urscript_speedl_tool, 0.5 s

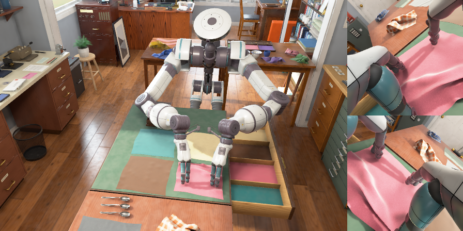R 57 1025 1041, 0 100 -1, 4 -1 -100, 119, tips 22 -23 148, 30 128 154, 6 139 152. L 221 1023 1012, 0 100 0, 31 0 95, 119, tips 22 13 152, 30 -126 155, 6 -128 154. Base. Camera 1849, 0 55 84, 100 0 0

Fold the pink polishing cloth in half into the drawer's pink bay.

speedl(in_tool([0.001, -0.001, -0.010, 0.00, 0.00, 0.00]), a=5) # right
rq_move(0) # right
set_thumb([0.001, 0.014, 0.006]) # right
set_index([0.000, 0.000, 0.000]) # right
set_middle([0.000, -0.018, 0.004]) # right
speedl(in_tool([0.000, 0.000, -0.009, 0.00, 0.00, 0.00]), a=5) # left
rq_move(6) # left
set_thumb([0.000, -0.003, 0.002]) # left
set_index([0.000, 0.000, 0.000]) # left
set_middle([0.000, 0.003, 0.000]) # left
set_base([0.000, 0.000, 0.000])
